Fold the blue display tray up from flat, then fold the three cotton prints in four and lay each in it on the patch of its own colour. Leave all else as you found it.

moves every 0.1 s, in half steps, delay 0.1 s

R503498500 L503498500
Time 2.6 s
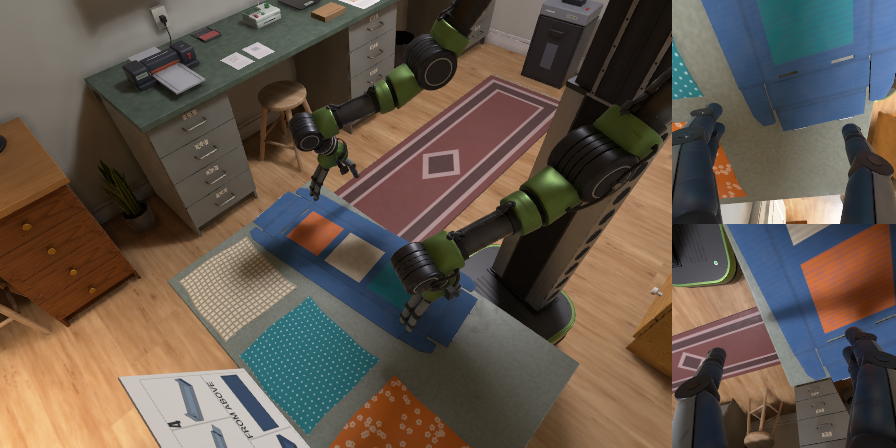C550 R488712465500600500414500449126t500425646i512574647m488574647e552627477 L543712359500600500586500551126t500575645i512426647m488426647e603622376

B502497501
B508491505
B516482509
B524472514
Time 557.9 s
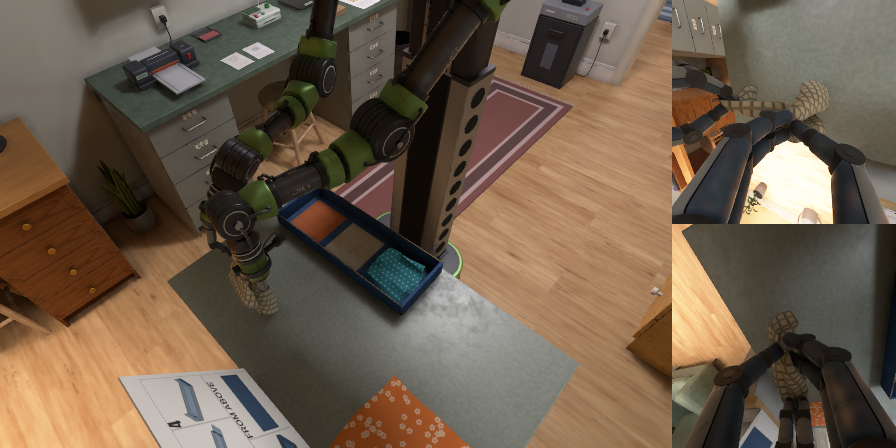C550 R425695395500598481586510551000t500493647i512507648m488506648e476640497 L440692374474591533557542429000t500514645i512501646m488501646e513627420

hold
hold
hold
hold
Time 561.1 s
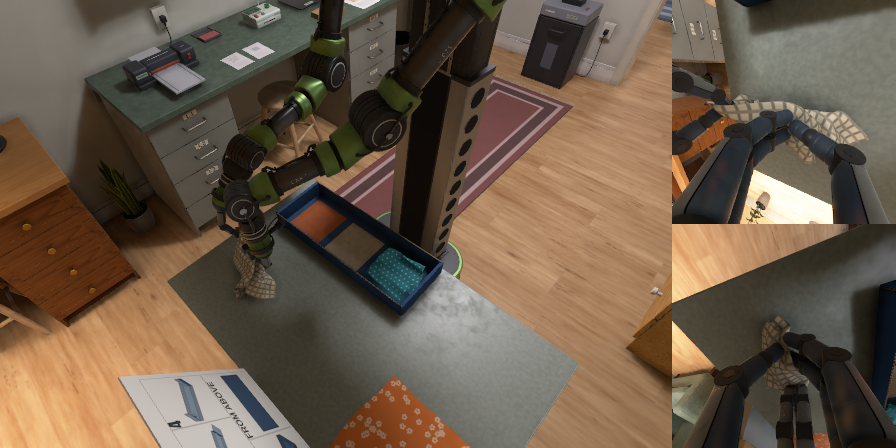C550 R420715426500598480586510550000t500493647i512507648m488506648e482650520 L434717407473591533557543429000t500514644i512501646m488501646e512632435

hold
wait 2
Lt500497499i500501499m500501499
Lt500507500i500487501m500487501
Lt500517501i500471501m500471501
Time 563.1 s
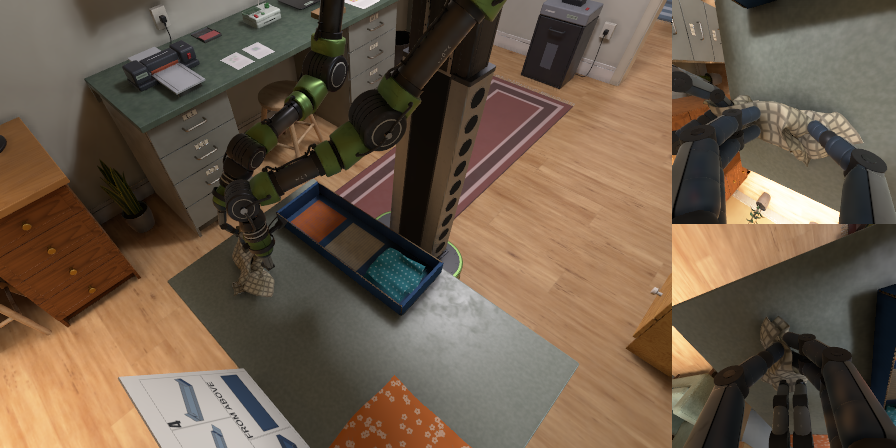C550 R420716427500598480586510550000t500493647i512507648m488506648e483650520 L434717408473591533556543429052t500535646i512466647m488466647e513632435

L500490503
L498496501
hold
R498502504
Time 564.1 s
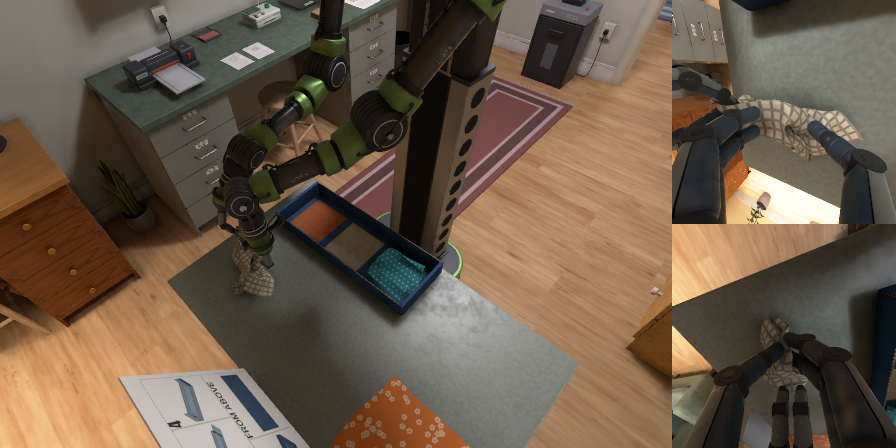C550 R420714427500598480586510550000t500493647i512507648m488506648e483650520 L435714407473590534556543429052t500535646i512466647m488466647e515634435

R507450496501500502500 L548462473510514505500
R512452490503500503500 L546460471510514505500
R513452484 L546462471508516506500
R514454480503500503500 L543472474502516509500
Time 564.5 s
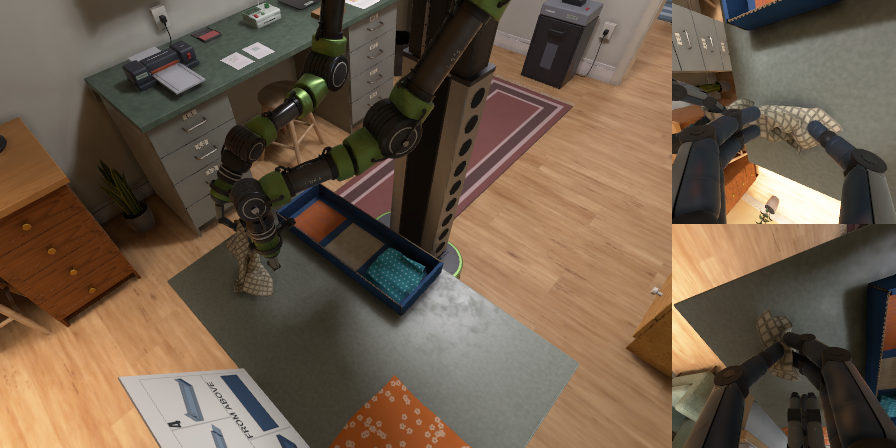C550 R421706426499598480586511550000t500493647i512507648m488506648e483650520 L442708402473588540549548427052t500535646i512466647m488466647e523639434

R514454480505500503500 L540484476499516511500
R516454481505500503500 L537494479495516512500
R517452480505500503500 L537498479492516515500
R517454480 L537500482492516515500
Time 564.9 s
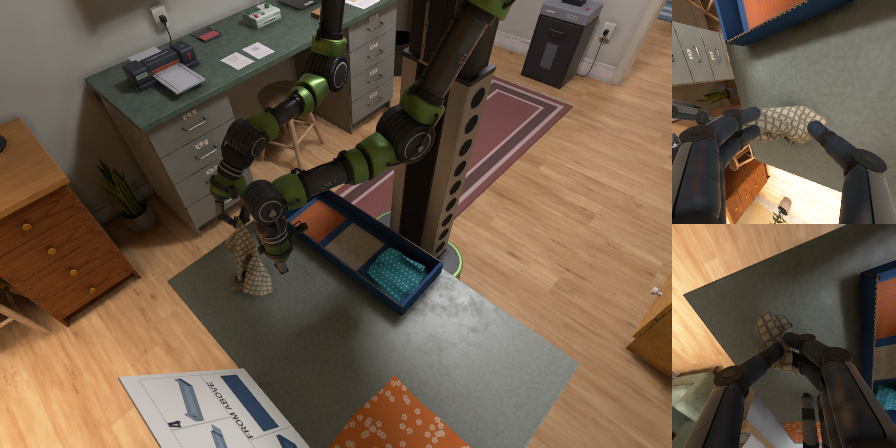C550 R423699422497598483585511551000t500493647i512507648m488506648e483650517 L449705398472586542539550423052t500535646i512466647m488466647e531643435

R517454480503500503500 L537498482490516516500
R517454480504500505500 L536498480491516518500
R516454481 L536500480490516516500
R517454480505500503500 L537500479492516515500
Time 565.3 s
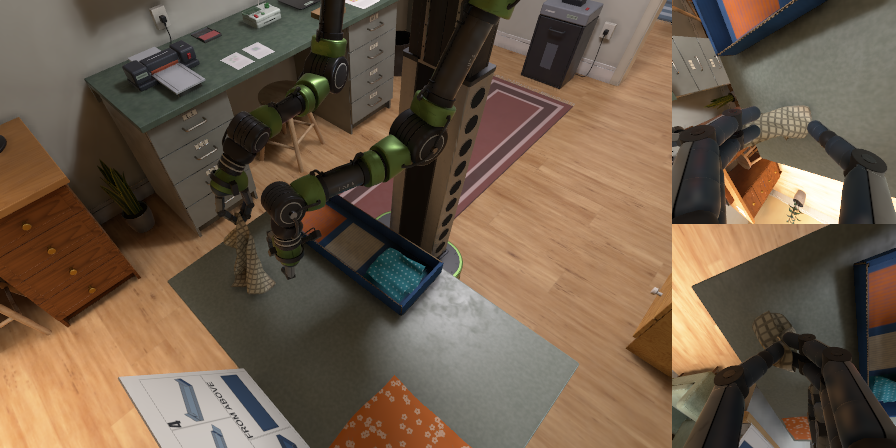C550 R426691418495599485585512551000t500493647i512507648m488506648e483649515 L455705394467585541528550418052t500535646i512466647m488466647e539647437

R517454480 L536500480492516515500
R517454480504500502500 L537500482493516516500
R517454480503500503500 L537500482493518516500
R517456480 L537500482490518516500
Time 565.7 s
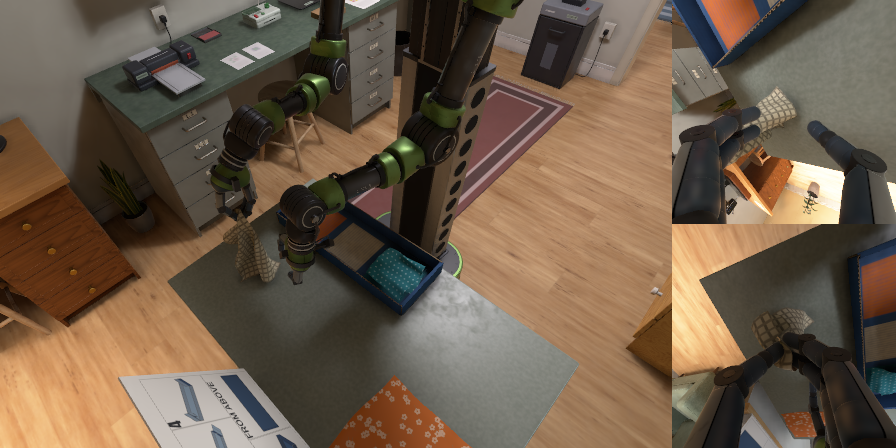C550 R429684414493599487585512551000t500493647i512507648m488506648e483648511 L460705390464584540516548414052t500535646i512466647m488466647e545649439

R519456479503498503500 L537500482490516516500
R519454479 L536498480490516516500
R517454480504500502500 L537500479492516515500
R517456480504500502500 L536500480492516515500
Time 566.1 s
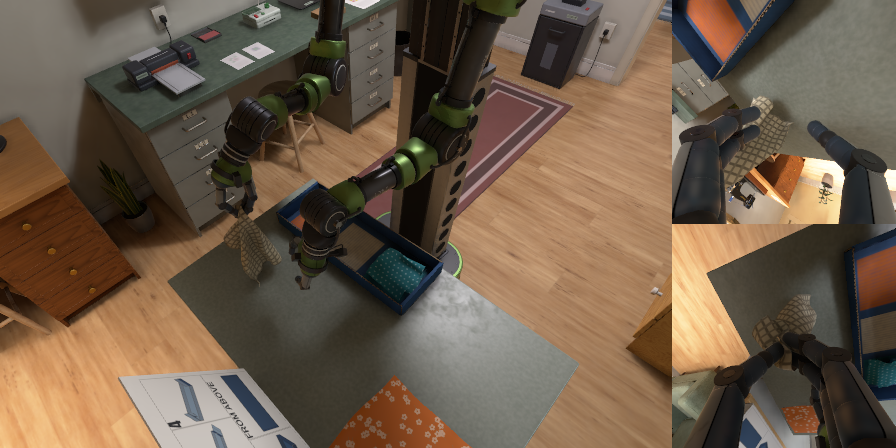C550 R432675410492599489585513552000t500493647i512507648m488506648e482646507 L467704386459582540502544410052t500535646i512466647m488466647e551651441

R517456480 L536500480492516515500
R517456480503500503500 L537500482490516516500
R519454479503500503500 L537500482491516518500
R519454479503500503500 L537498482491516518500
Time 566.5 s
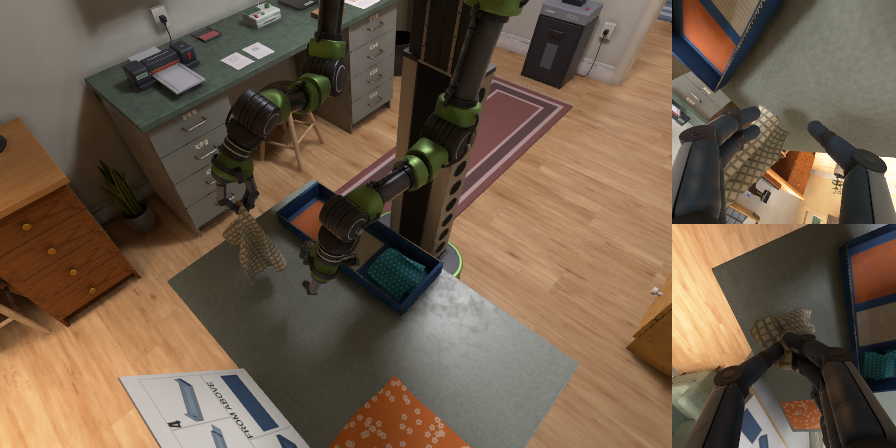C550 R435669407490599490585513552000t500493647i512507648m488506648e482644502 L472704383456581540491540409052t500535646i512466647m488466647e556652443

R517454480503500503500 L537500482492516515500
R517454480503500503500 L536498480492516515500
R516458481 L534500481492516515500
R512470487 L524500488
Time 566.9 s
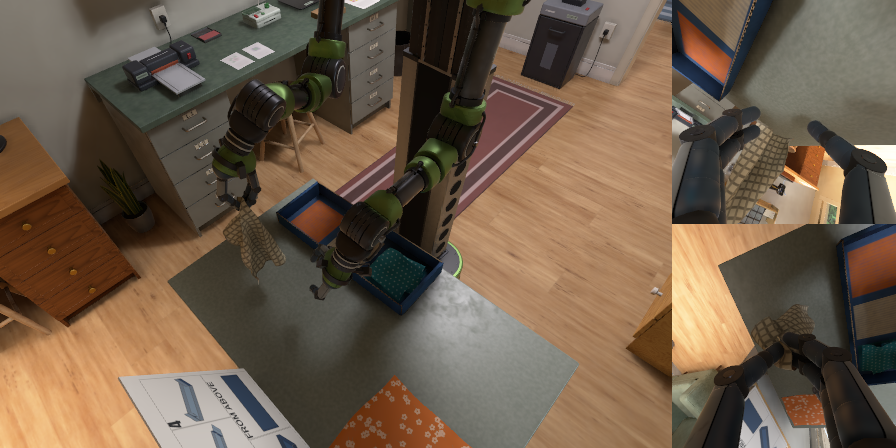C550 R438661402488599492584514552000t500493647i512507648m488506648e482642497 L479704379452578541478534409052t500535646i512466647m488466647e560652444

L513500494495506507500
hold
R498498504
hold
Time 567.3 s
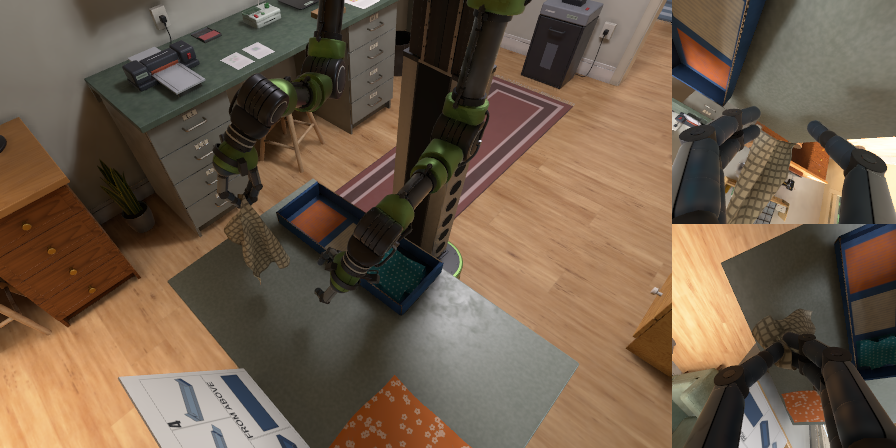C550 R439659401488599492584514552000t500493647i512507648m488506648e482641495 L480704377451577540475531409052t500535646i512466647m488466647e561653445

hold
hold
hold
hold
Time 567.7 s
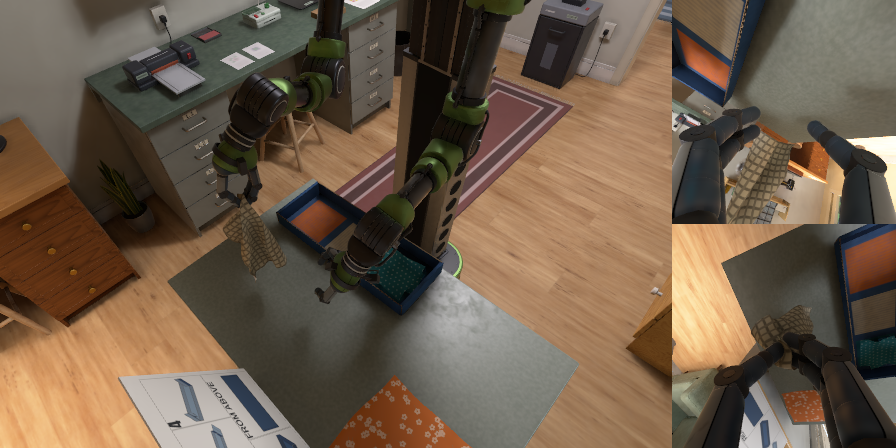C550 R439658401488599492584514552000t500493647i512507648m488506648e482641495 L480704378451577540475531409052t500535646i512466647m488466647e561653445

hold
hold
hold
hold
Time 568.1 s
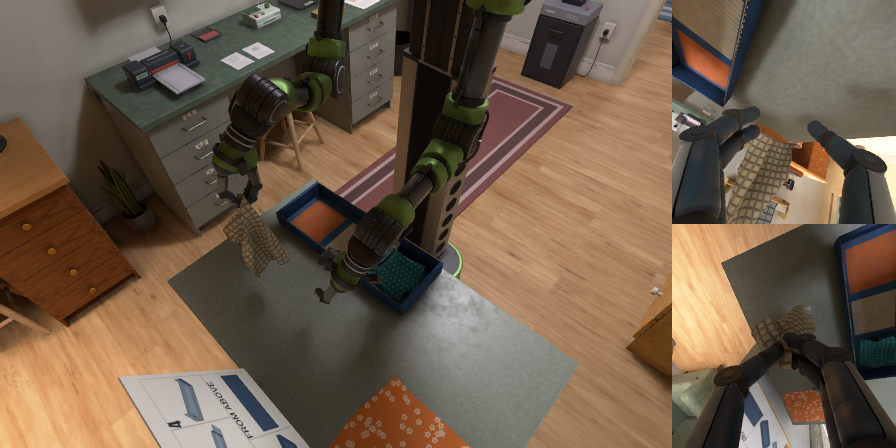C550 R439658401488599492584514552000t500493647i512507648m488506648e482641495 L480704378451577540475531409052t500535646i512466647m488466647e561653445

hold
hold
hold
hold
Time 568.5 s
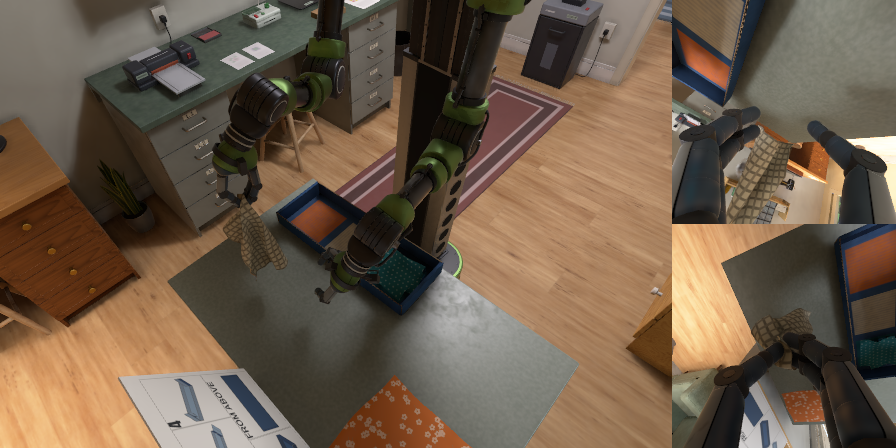C550 R439658401488599492584514552000t500493647i512507648m488506648e482641495 L480704378451577540475531409052t500535646i512466647m488466647e561653445

hold
hold
hold
hold
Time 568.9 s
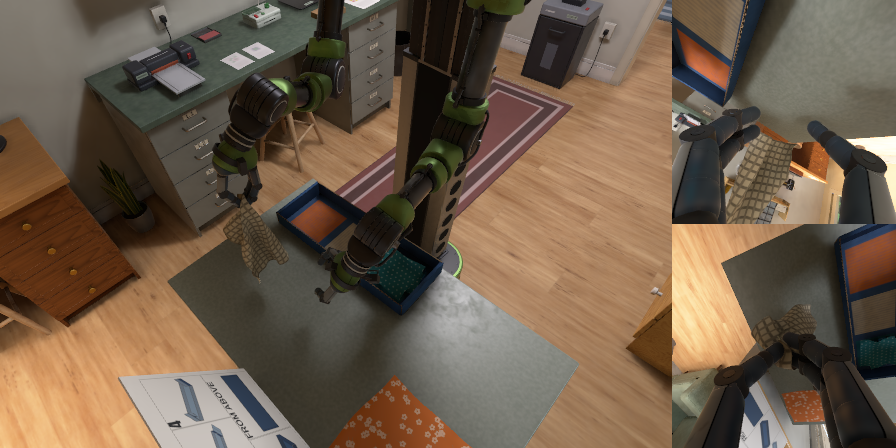C550 R439658401488599492584514552000t500493647i512507648m488506648e482641495 L480704378451577540475531409052t500535646i512466647m488466647e561653445

hold
hold
hold
hold
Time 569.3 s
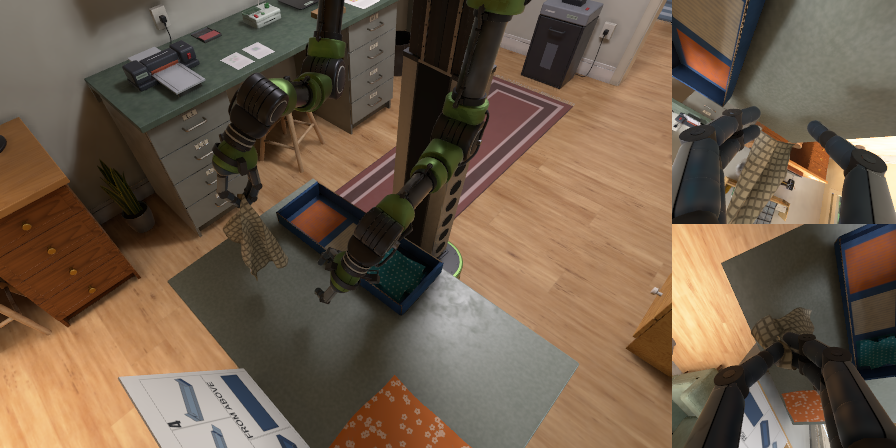C550 R439658401488599492584514552000t500493647i512507648m488506648e482641495 L480704378451577540475531409052t500535646i512466647m488466647e561653445

hold
hold
hold
hold
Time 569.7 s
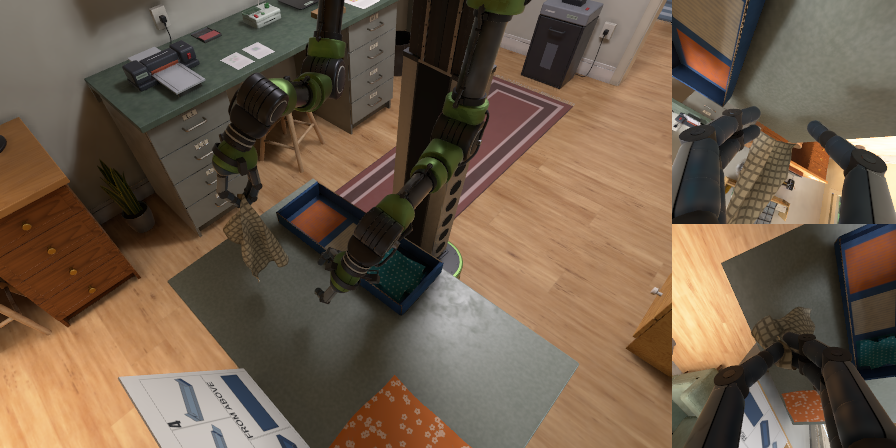C550 R439658401488599492584514552000t500493647i512507648m488506648e482641495 L480704378451577540475531409052t500535646i512466647m488466647e561653445

hold
hold
hold
hold
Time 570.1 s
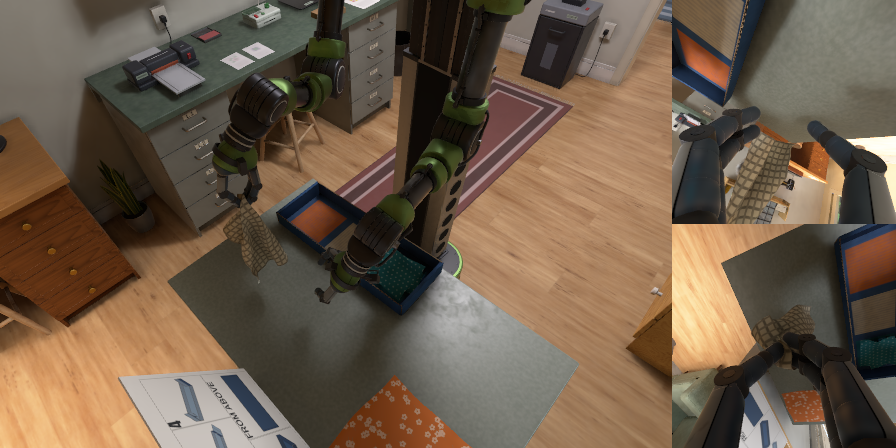C550 R439658401488599492584514552000t500493647i512507648m488506648e482641495 L480704378451577540475531409052t500535646i512466647m488466647e561653445

hold
hold
hold
hold
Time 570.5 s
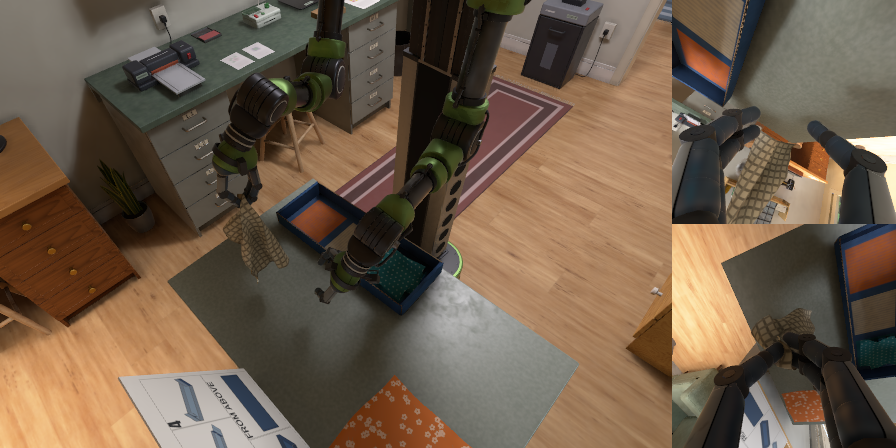C550 R439658401488599492584514552000t500493647i512507648m488506648e482641495 L480704378451577540475531409052t500535646i512466647m488466647e561653445

hold
hold
hold
hold
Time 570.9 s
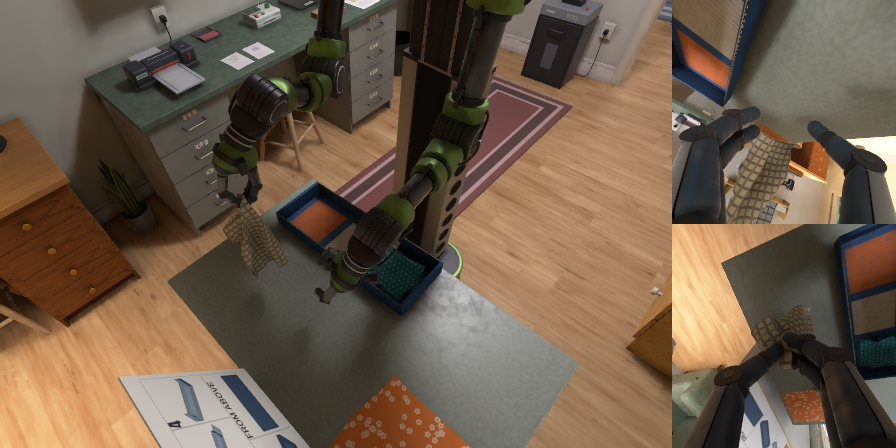C550 R439658401488599492584514552000t500493647i512507648m488506648e482641495 L480704378451577540475531409052t500535646i512466647m488466647e561653445

hold
hold
hold
hold
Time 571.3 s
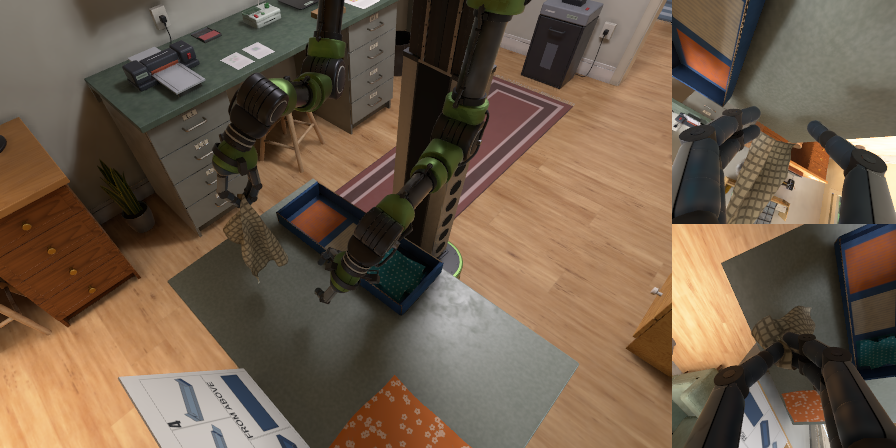C550 R439658401488599492584514552000t500493647i512507648m488506648e482641495 L480704378451577540475531409052t500535646i512466647m488466647e561653445

hold
hold
hold
R501504507507498505500 L500502506498500501500
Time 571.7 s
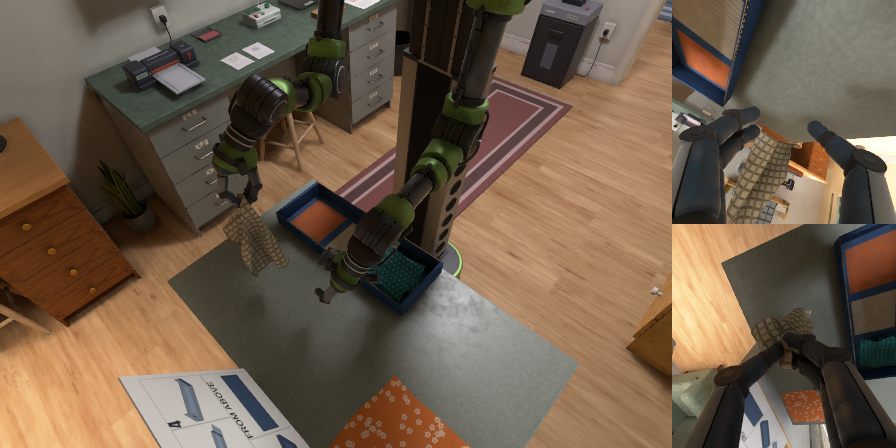C550 R439658401488599492584514552000t500493647i512507648m488506648e482641495 L480704378451577540475531409052t500535646i512466647m488466647e561653445

R503506510515496511500 L501504507495500504500
R505506512520494514500 L502506509492500506500
R506506513521494516500 L502506509491500508500
R504508515521494516500 L502508509491500508500
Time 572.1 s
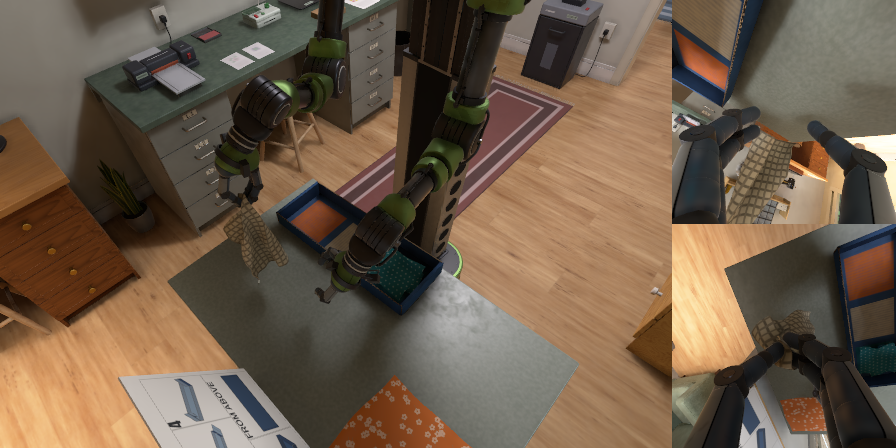C550 R439659402483599499582515555000t500493647i512507648m488506648e483640494 L481704378449577538474529408052t500535646i512466647m488466647e562653447

R506508516521494516500 L502506509489500509500
R504508515521494516500 L501508510491500508500
R504508515521494516500 L501508510491500508500
R504508515523494517500 L499506508490500506500
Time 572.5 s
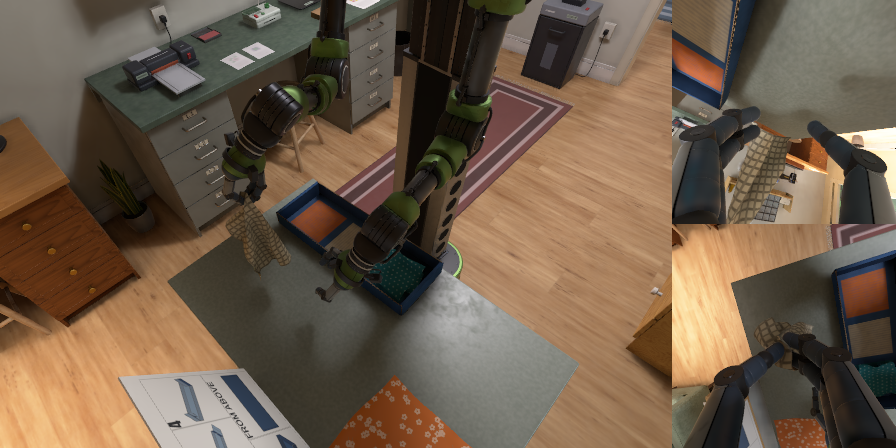C550 R440660404473596512579515560000t500493647i512507648m488506648e485640492 L481705379445577534472522406052t500535646i512466647m488466647e565653450

R504508515523494517500 L502506509490500506500
R504508515524494516500 L502506509491500508500
R504508515521494516500 L502506509489500509500
R504508515521494516500 L501508510489500509500
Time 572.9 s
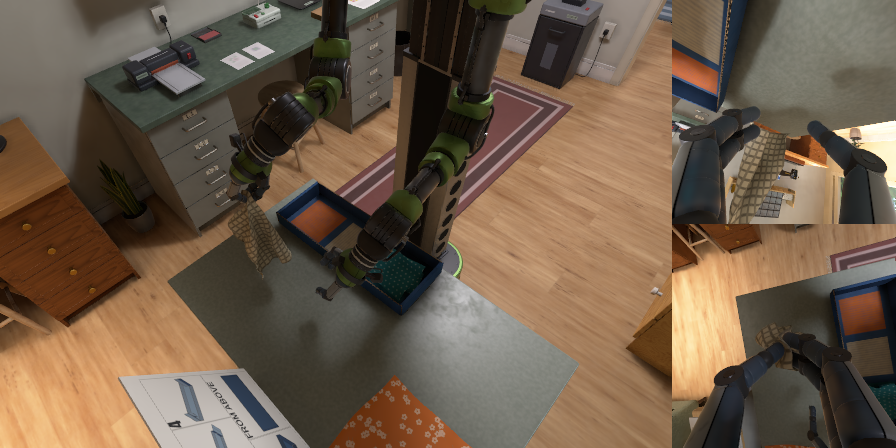C550 R441661406465591521576514564000t500493647i512507648m488506648e487639491 L481706379443576530472516406052t500535646i512466647m488466647e567654453

R506508516521494516500 L501508510491500508500
R506510516521494516500 L501508510491500508500
R506508516521494516500 L501506510491500508500
R504510515523494515500 L501508510490500506500
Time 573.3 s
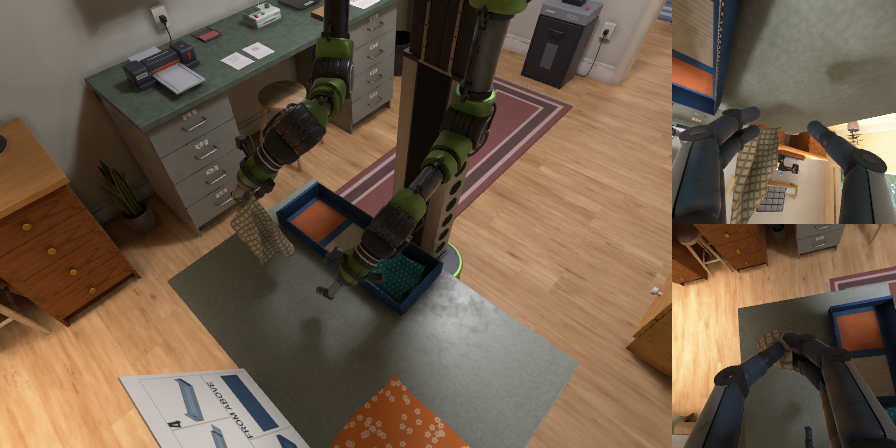C550 R442662408456585531572513568000t500493646i512507648m488506648e489639491 L482707380439575526471510405052t500535646i512466647m488466647e569654456

R504508515523494515500 L499506508490498506500
R504510515521494516500 L499506508491500508500
R506510516521494516500 L501508510491500508500
R506510516521494516500 L501508510491500508500
